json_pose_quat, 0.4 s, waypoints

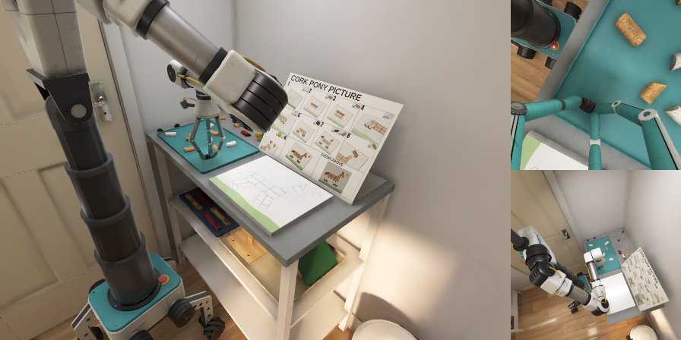R 345 -102 35, -1 1 -100, 99 -11 -1, 13, tips 0 -29 199, 4 1 200, -5 1 200. Base. Camera -180 -805 532, 61 57 -55, 68 -73 0
{"arm": {"position": [0.345, -0.102, 0.035], "rotation": [0.005, -0.745, -0.667, 0.001], "gripper": 0.013, "thumb": [0.000, -0.029, 0.199], "index": [0.004, 0.001, 0.200], "middle": [-0.005, 0.001, 0.200]}, "base": [0.000, 0.000, 0.000]}

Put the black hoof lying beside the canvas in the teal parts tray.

{"arm": {"position": [0.346, -0.103, 0.014], "gripper": 0.016, "thumb": [0.000, -0.020, 0.197], "index": [-0.010, -0.006, 0.194], "middle": [0.009, -0.006, 0.194]}}
